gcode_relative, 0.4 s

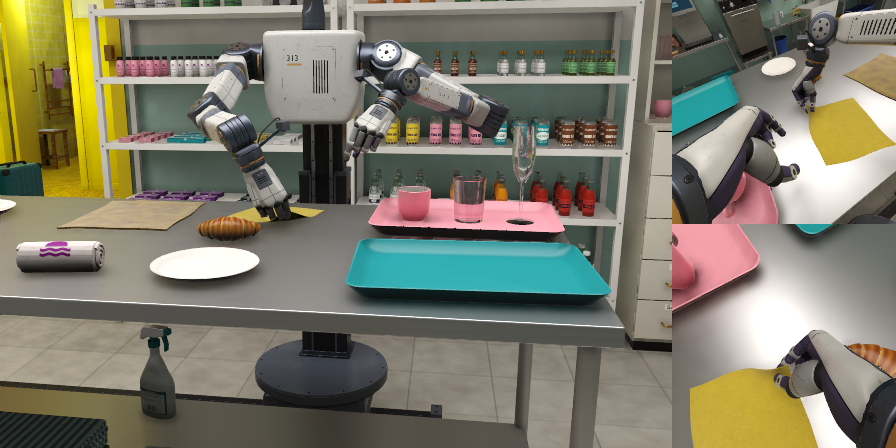R 604 34 929, -63 10 -77, 68 55 -48, 0, tips 15 37 124, 17 54 125, 6 44 67, -10 41 59, -21 41 54. L 471 176 1051, -7 -42 -90, -98 18 0, 32, tips 15 -15 124, 15 -79 125, 6 -43 75, -10 -40 66, -21 -39 59. Base. Camera 2134 417 1288, -96 -16 -24, -17 99 -1

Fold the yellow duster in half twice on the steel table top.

T1 G91 G1 X7.7 Y5.9 Z4.9 A0.0 B0.0 C0.0 S22.2
T1 M100 (thumb) -0.2 -6.2 0.1
T1 M100 (index) -0.4 5.4 -0.1
T1 M100 (middle) 0.0 -1.0 5.1
T1 M100 (ring) 0.1 -0.4 4.8
T1 M100 (little) 0.1 -0.3 1.9
T2 G91 G1 X0.0 Y0.0 Z0.0 A0.0 B0.0 C0.0 S31.6
